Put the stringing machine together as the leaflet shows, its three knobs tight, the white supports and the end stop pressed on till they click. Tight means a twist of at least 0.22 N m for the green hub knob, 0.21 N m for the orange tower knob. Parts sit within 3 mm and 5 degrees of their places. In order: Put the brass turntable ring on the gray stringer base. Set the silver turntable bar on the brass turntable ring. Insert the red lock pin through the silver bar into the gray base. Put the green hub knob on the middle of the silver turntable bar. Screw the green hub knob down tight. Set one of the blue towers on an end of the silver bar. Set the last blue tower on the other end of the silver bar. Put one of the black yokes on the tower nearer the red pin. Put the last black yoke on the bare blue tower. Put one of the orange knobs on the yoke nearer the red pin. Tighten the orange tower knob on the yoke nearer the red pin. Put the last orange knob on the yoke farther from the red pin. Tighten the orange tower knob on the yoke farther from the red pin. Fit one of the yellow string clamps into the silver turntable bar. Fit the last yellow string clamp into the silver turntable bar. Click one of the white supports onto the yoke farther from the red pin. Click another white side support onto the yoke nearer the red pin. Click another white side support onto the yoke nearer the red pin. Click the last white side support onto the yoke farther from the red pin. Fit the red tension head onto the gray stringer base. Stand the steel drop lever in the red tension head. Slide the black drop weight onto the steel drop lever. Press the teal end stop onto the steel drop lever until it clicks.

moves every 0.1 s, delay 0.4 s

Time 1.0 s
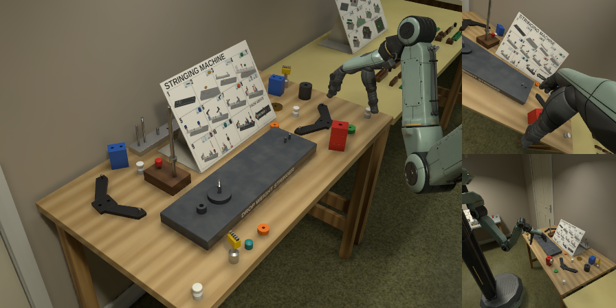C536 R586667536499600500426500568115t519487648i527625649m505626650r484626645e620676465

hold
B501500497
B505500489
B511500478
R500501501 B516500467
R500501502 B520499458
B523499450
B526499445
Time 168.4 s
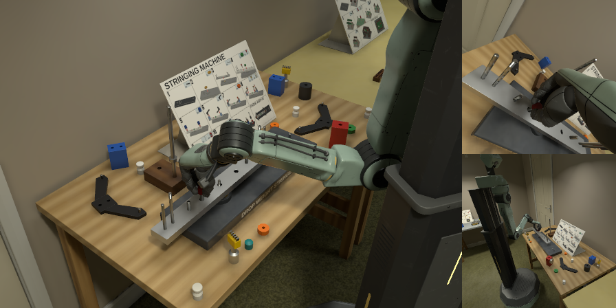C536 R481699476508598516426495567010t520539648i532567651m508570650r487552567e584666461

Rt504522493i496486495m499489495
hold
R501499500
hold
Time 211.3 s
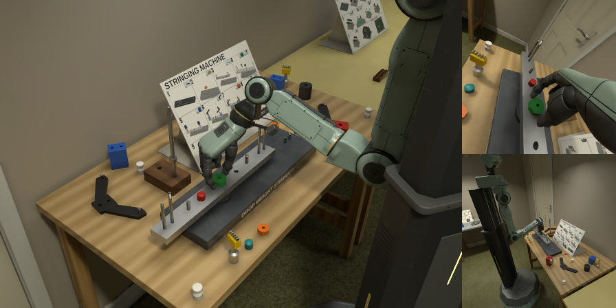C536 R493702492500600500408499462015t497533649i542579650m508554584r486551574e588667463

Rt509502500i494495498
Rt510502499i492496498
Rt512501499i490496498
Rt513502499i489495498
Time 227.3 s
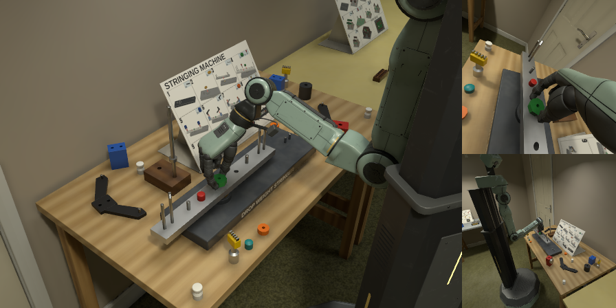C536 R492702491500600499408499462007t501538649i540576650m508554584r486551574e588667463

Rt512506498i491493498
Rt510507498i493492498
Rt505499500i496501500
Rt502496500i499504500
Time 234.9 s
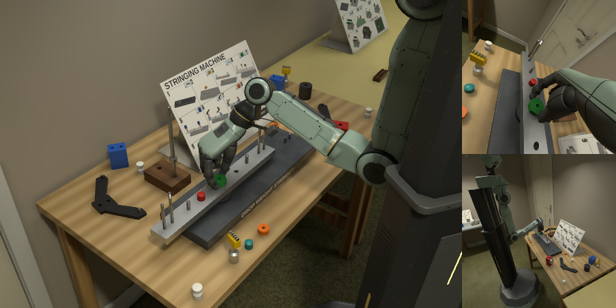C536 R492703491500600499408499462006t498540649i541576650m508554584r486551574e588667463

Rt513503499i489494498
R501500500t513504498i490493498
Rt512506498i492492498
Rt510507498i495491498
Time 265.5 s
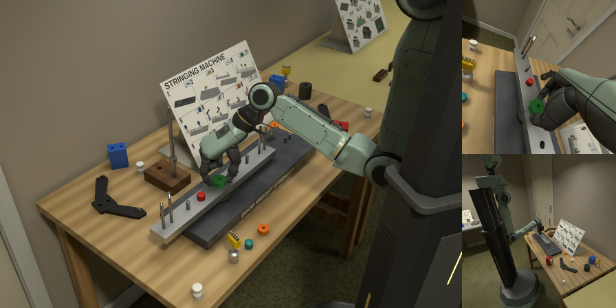C536 R492703491500600499402500479019t519530648i521583650m508554576r486552568e592667460

Rt510528491
hold
hold
Rt508520495i502482495
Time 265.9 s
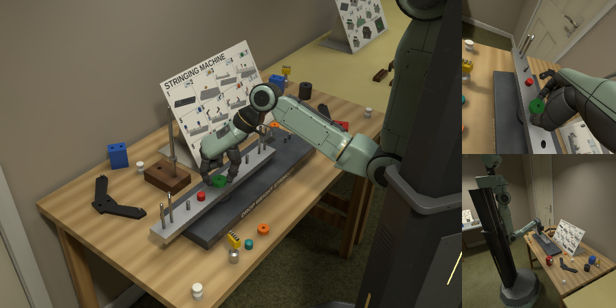C536 R493703491499600499401499483019t518530648i521583650m508554576r486552568e594667459

Rt502506499i500495499
Rt500499500i500501500
hold
Rt501499500
Ri500501500
Rt501497500i500503500
Rt502492500i500507500m500499505r500498504
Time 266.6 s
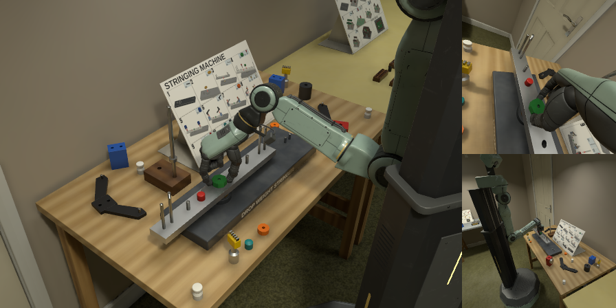C536 R493703491499600499401499484021t517529648i521584650m508554576r486552568e594667459

Rt502490500i499508500m500498508r500499506
Rt501494500i499505500m500498509r500499506
Rm500500507r500499506
Rm500501505r500498505
Rr500499504
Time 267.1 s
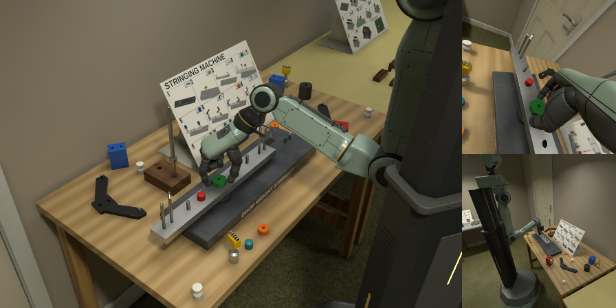C536 R493703491500600499401499484027t518524648i521589650m508553577r487551569e594667459

Rm499500502
hold
Rm500500501r500500501
hold
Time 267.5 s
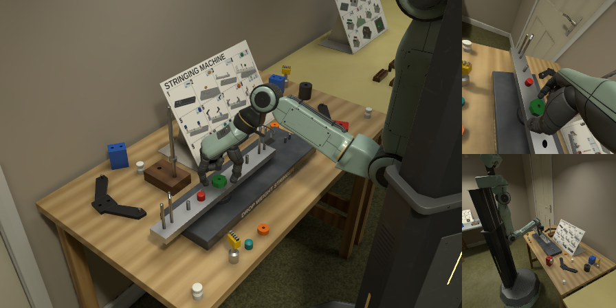C536 R493703491500600499401499484035t519518648i520594650m508552587r487549577e594667459

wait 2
R500496500e499496500
R500489500e499489500
R500482500e500482500
R500478500e499479500
R500474500e498479501
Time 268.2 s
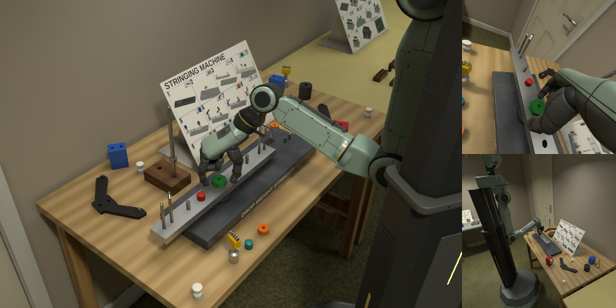C536 R493703491500600499401499484035t519518648i520594650m508552590r487549580e594666459

R500475500e499480501
R500479500e499480500
R500481500e500480500
R500481500e500480500
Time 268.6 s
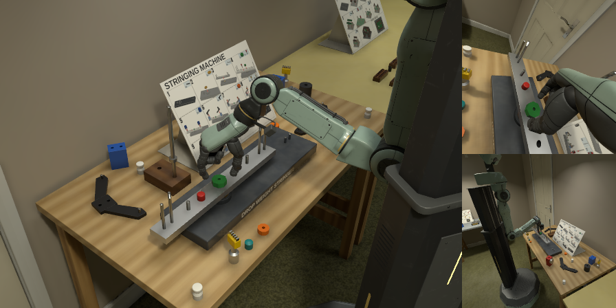C536 R493696491500600499401499484035t519518648i520594650m508552590r487549580e594660459

R500481500e500480500
R500480500e500480500
R500479500e500480500
R500479500e500480500
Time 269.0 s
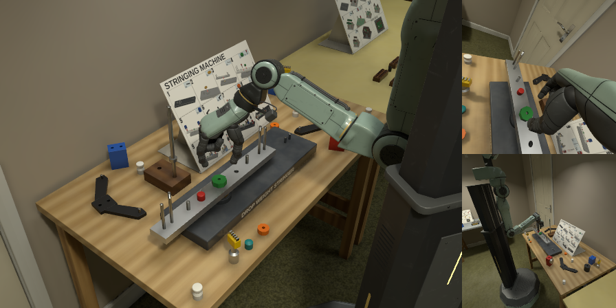C536 R493685491500600499401499484035t519518648i520594650m508552590r487549580e594649459

R500481500e500480500
R500483500e501480500
R500488500e501481499
R500495500e501489499
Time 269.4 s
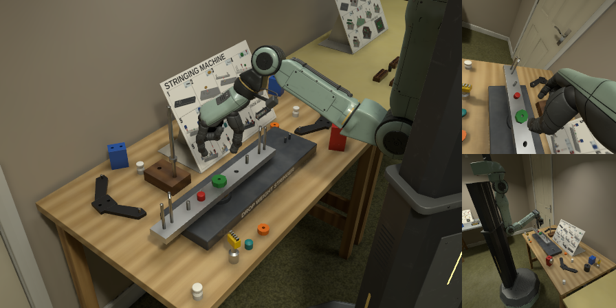C536 R493677491500600499401499485035t519518648i520594650m508552590r487549580e594642459

hold
hold
hold
hold
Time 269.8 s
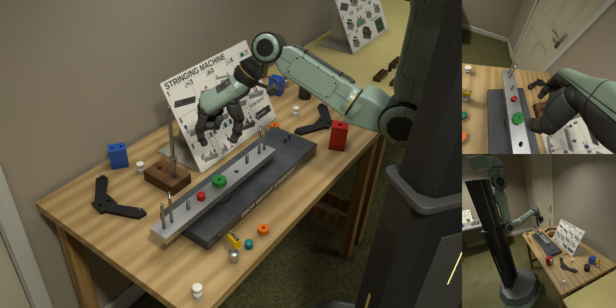C536 R493670491500600499401499484035t519518648i520594650m508552590r487549580e594633459

hold
Rt500497501i500504501m500500504
Rt500489502i503513502m499505524
Rt500478501i507523500m498522546
Rt501476499i508521499m498557550
Rt501481497i507513498m501559531
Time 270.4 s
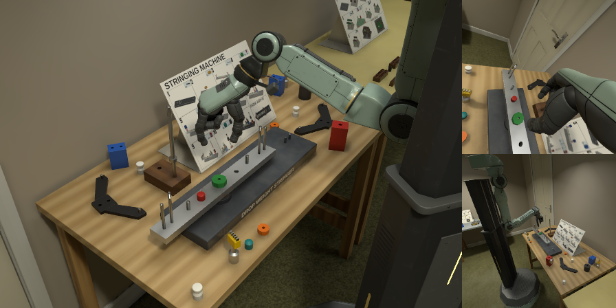C536 R493670491500600499401499485035t519518648i520594650m508552590r487549580e594633459

Ri505508498m502538511
Rm502522501
hold
Ri500501500
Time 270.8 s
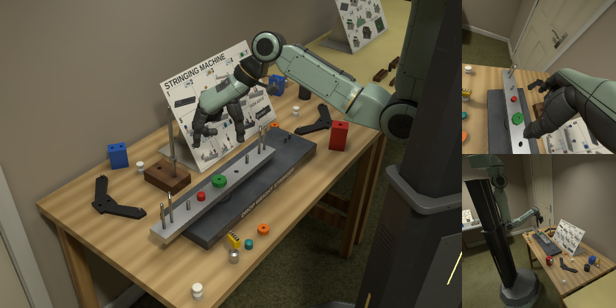C536 R493670491500600499401499484094t519493649i527619651m506592646r487549580e594633459

hold
hold
hold
R498498500500501500500t500506501i500499500m500499500
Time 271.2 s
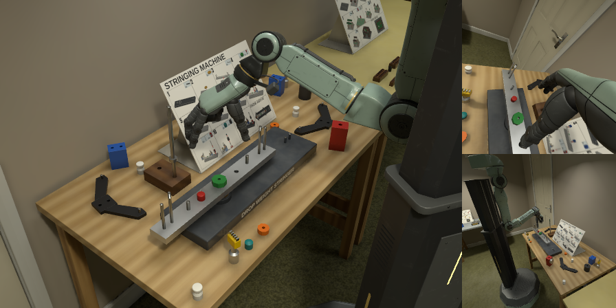C536 R493670491500600499401499484115t520487647i531625649m508624650r487549580e594633459

R494495500500503500500t500509501i500496501m500495500
R487490500500506500500t500511501i500493500m500492500
R480487500500509500500t499510500i500491500m500490500
R473482501500512500500t499510500i500491500m500490500
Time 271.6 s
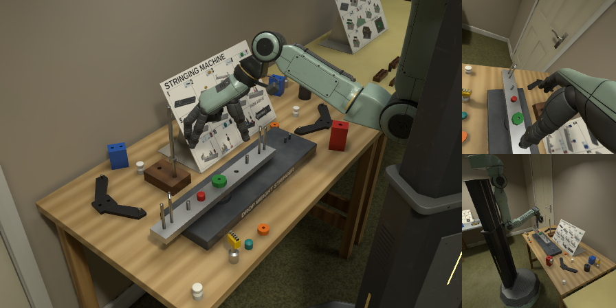C536 R492670491500600499401499485115t520487647i531625649m508625650r487549580e594633459

R468479502500515500500t500510500i500491500m500489500
R465477501501516500500t500511500i500490500m500489500
R464476500501516500500t500511500i500489500m500489500
R464477501500517500500t500504500i500489500m500490500
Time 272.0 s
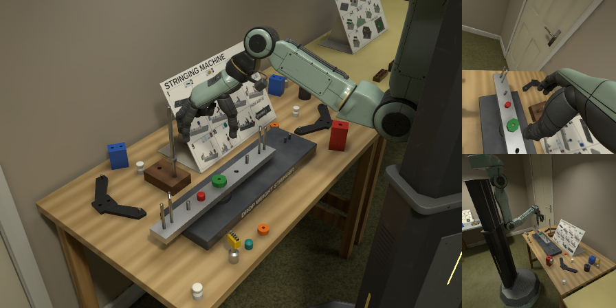C536 R486665491500600499400500496095t520501649i531615650m508615650r487549580e591633461

R465480503500517501500t500503500i500495500m500495500
R466488505500517501500t500503500i500495500m500496500
R466496509501517501500t500501500i500499500m500499500
R466506513501517500500t501509499i500494499m500494499r500500498
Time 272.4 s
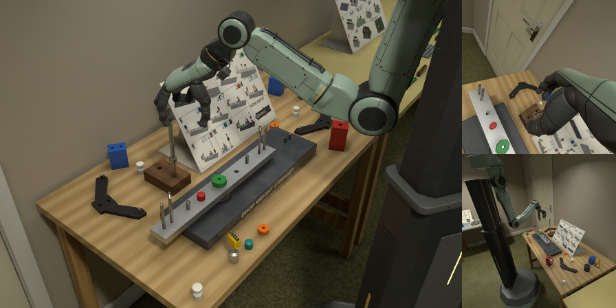C536 R468654491500600499403500524066t519515649i531600650m508599650r487549580e574631467

R466513516500517500500t500501500i500498500m500499500r500499500
R466517519500517501500t500506500i500496500m500497500r500500499
R466518522501517501500t499497501i500501501m500501501r500500501
R468518523501517501500t500497500
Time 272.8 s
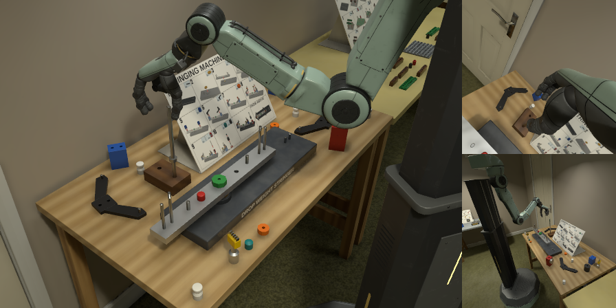C536 R455651494500600500411500545060t520517649i531596650m508596650r487549580e563629468

R470517524501517501500i500502500
R473516527501518501500m500501500
R475514530501518501500
R479512532501516501500
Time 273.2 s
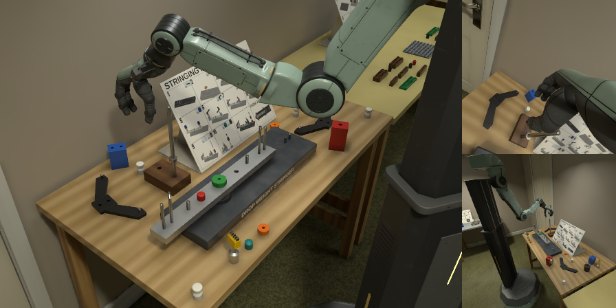C536 R440658503500600499426501567054t519520649i531593650m508594650r487548579e549624470

R482510533501515500500
R485507530500514500500
R488504525500511501500
R493504518501507501500
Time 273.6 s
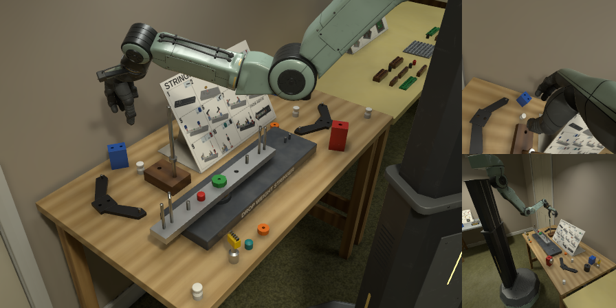C536 R427665515500600500446500584058t520517649i531595650m508595650r487548580e534615473

R497503512501505500500
hold
R500500502
hold
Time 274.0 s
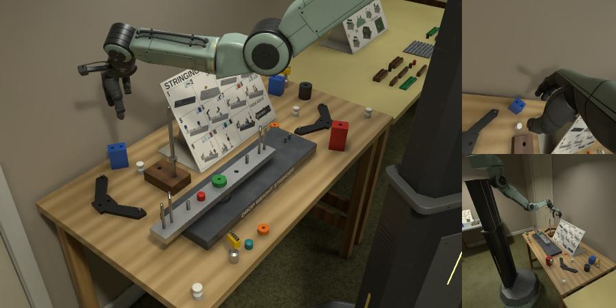C536 R421668527500600500464500593058t520517649i531595650m508595650r487548580e519602480

hold
hold
hold
R501500499
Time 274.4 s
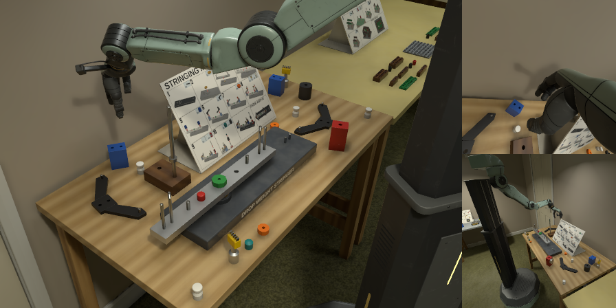C536 R420668529500600500466500594058t520517649i531595650m508595650r487548580e518600480

R502500496 B503500500
R502500493 B507500500
R503501492 B510500500
R503501491 B512500500
R503500490 B512500500
R503500490 B511500500
R503500491 B508500500
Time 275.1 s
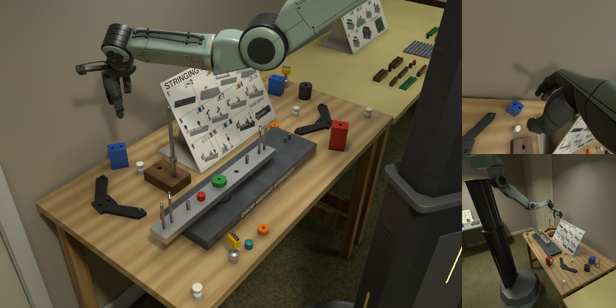C536 R421668528500600501466499594058t520517649i531595650m508595650r487548580e518602481

R502499495 B505500500
hold
B501500501
hold
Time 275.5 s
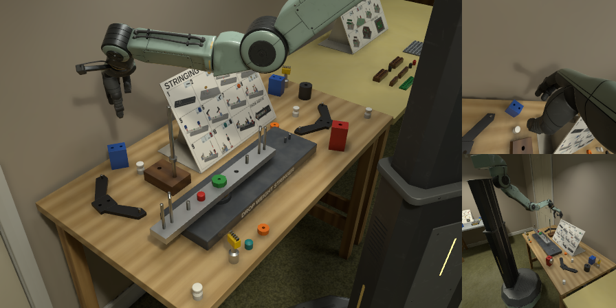C536 R420668529500600500466500594058t520517649i531595650m508595650r487548580e519604483

B500500502
R502500501 B500500503
R502499501 B501500505
R502500502500501500500 B501500505
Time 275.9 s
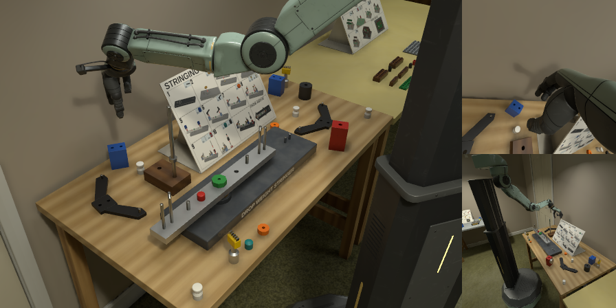C536 R420668529500600500466499594058t520517649i531595650m508595650r487548580e519605484

R503500504 B501500506
R504500505500501500500 B501500506
R504500505500501500500 B502500507
R504500506500501500500 B502500508
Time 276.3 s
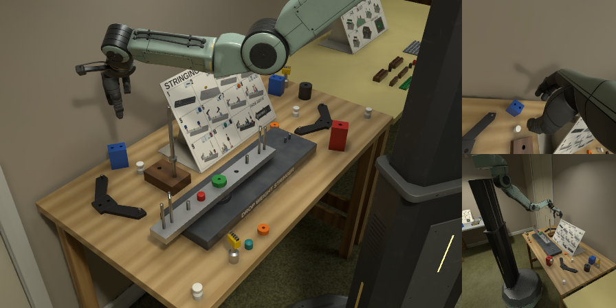C536 R420668528500600500465500594058t520517649i531595650m508595650r487548580e519605483

R504500507500502500500 B502500509
R505500508 B502500510
R505500509500502500500 B502500510
R506500509500502500500 B502500511
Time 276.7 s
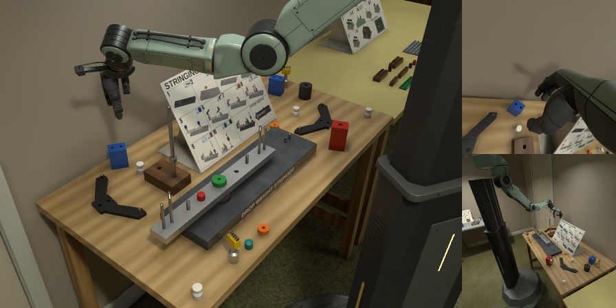C536 R420668527500600500465500594058t520517649i531595650m508595650r487548580e519606483

R506499510500502500500 B502500511
R507500511500502500500 B502500512
R508500512500502500500 B503500513
R508500511500502500500 B503500514
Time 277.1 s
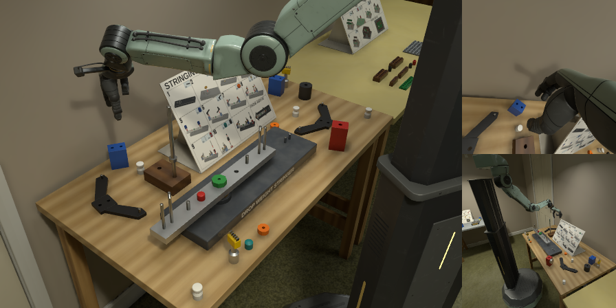C536 R419668527500600500465500594058t520517649i531595650m508595650r487548580e519606483

R508500512500503500500 B503500515
R509500514500503500500 B503500515
R509499515501503500500 B503500516
R509500515501503500500 B503500516
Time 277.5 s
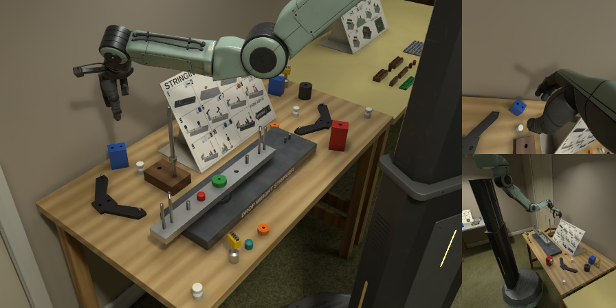C536 R419668526499600500464500593058t520517649i531595650m508595650r487548580e519607483

R510500515500503500500 B504500517
R510500516500503500500 B504500518
R510500517500504500500 B504500519
R511500518500504500500 B504500519
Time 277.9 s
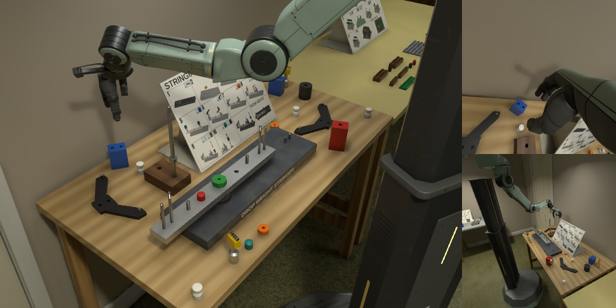C536 R419668525499600500464499593058t520517649i531595650m508595650r487548580e519609483

R512500519500504500500 B504500519
R512500519500504500500 B504500519
R512500519500504499500 B504500520
R512500520500504499500 B504500521
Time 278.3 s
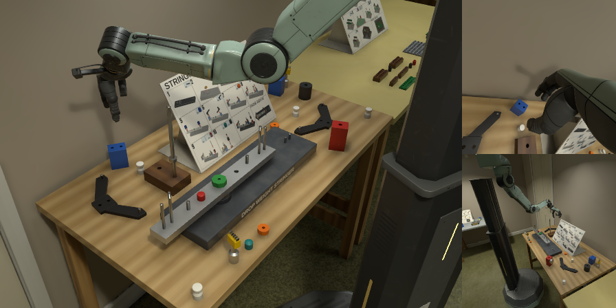C536 R418668524499600500464499593058t520517649i531595650m508595650r487548580e519610483

R512500520500503500500 B504500521
R513500521500504500500 B505500522
R513500522501504500500 B505500522
R513500522501504500500 B505500523
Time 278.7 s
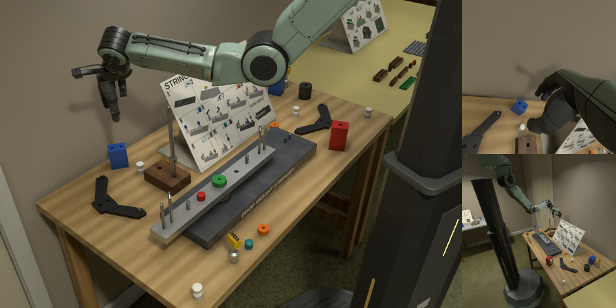C536 R418668524500600500464500593058t520517649i531595650m508595650r487548580e519612483

R514501522500505500500 B505500523
R514499523500505500500 B505500523
R514499523500504500500 B504500523
R514500523500504500500 B504500524
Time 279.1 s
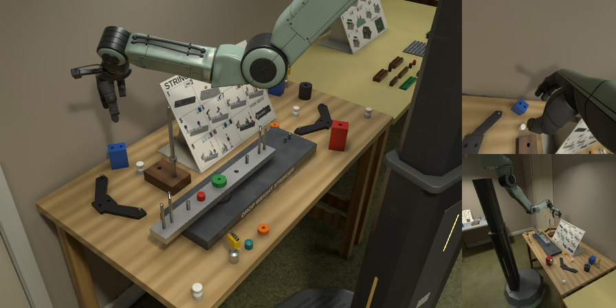C536 R418668523499600500463499593058t520517649i531595650m508595650r487548580e519614484

R515500523500505500500 B505500524
R515500524501505499500 B506500524
R514500525501505499500 B505500525
R514501525500505500500 B505500525
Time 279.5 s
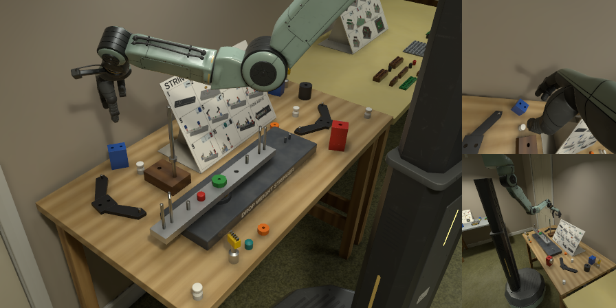C536 R418668523499600500462500593058t520517649i531595650m508595650r487548580e519616484

R515500524500505500500 B505500525
R516499525500505500500 B505500525
R515500526500505500500 B505500525
R515501526500505500500 B506500525
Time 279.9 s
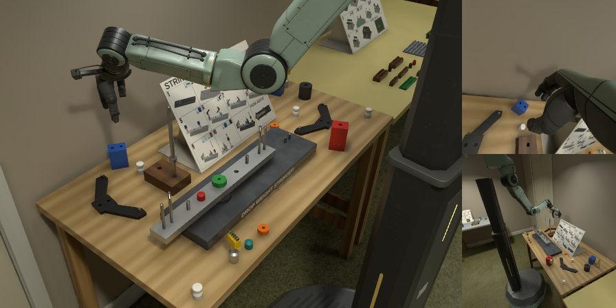C536 R418668523500600500462499593058t520517649i531595650m508595650r487548580e519617484

R515501526501505500500 B506500525
R515500526501505499500 B505500525
R515499525500505499500 B505500525
R516499525500505500500 B505500525
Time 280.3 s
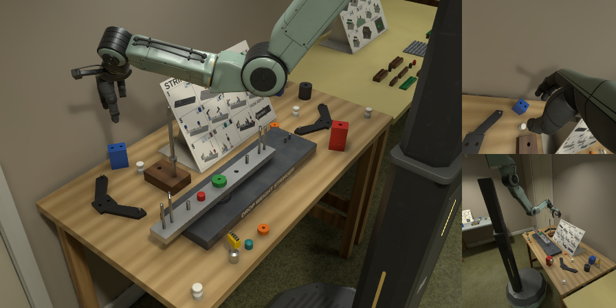C536 R418668523499600500462500593058t520517649i531595650m508595650r487548580e519619484

R516500525500505500500 B505500525
R515500525500505500500 B505500525
R514500526501505500500 B505500525
R514500525501505500500 B505500525
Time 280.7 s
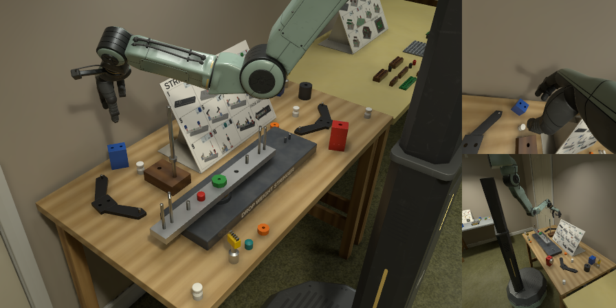C536 R418668523500600500462500593058t520517649i531595650m508595650r487548580e519620484

R515500525500505500500 B505500525
R516500525500505500500 B505500525
R515500526500505500500 B505500524
R515500526500505499500 B505500524
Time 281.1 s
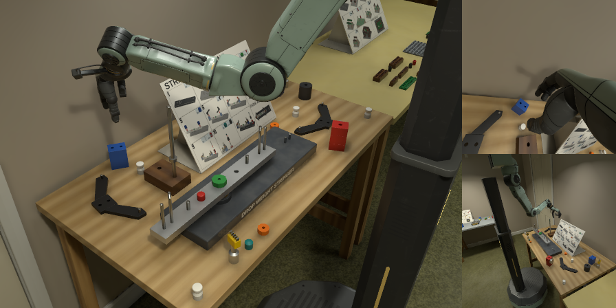C536 R418668523499600500462500593058t520517649i531595650m508595650r487548580e519622484

R515500525501505499500 B505500524
R514500524501505500500 B505500523
R514500524500505500500 B505500523
R514500524500505500500 B505500523
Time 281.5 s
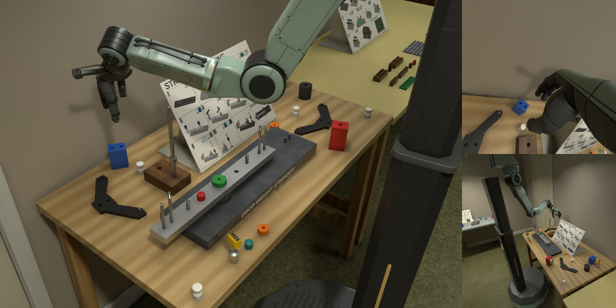C536 R418668523499600500462500593058t520517649i531595650m508595650r487548580e519623483

R514500523500505500500 B505500522
R514500523500505500500 B505500522
R514500523501505500500 B505500522
R513500522501504500500 B504500521
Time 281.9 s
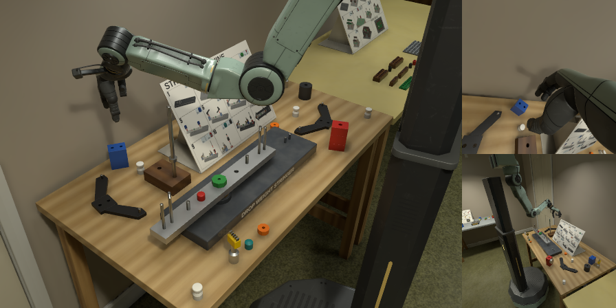C536 R418668524499600500463500593058t520517649i531595650m508595650r487548580e518624483

R513500522500504500500 B504500520
R513500522500504499500 B504500520
R513500521500504499500 B504500520
R512500520501504500500 B504500520
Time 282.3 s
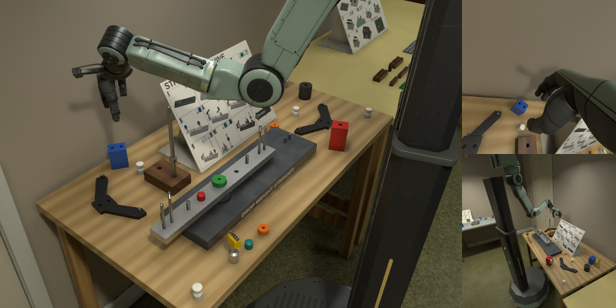C536 R418668524499600500463500593058t520517649i531595650m508595650r487548580e518625482

R511500520501504500500 B504500519
R511500520500504500500 B504500518
R512500520500504500500 B504500517
R512500519500504500500 B504500517
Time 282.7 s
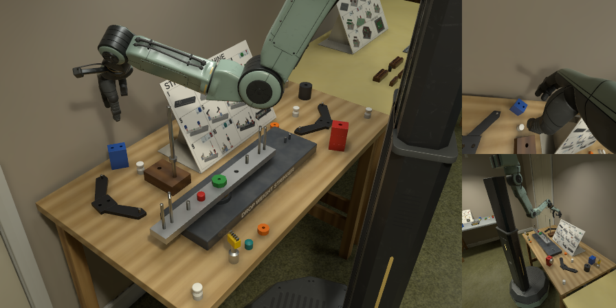C536 R419668525500600500463500593058t520517649i531595650m508595650r487548580e518626482

R510500518500504500500 B503500516
R509500517501504500500 B503500516
R510499516501503500500 B503500515
R510499516500503500500 B503500514
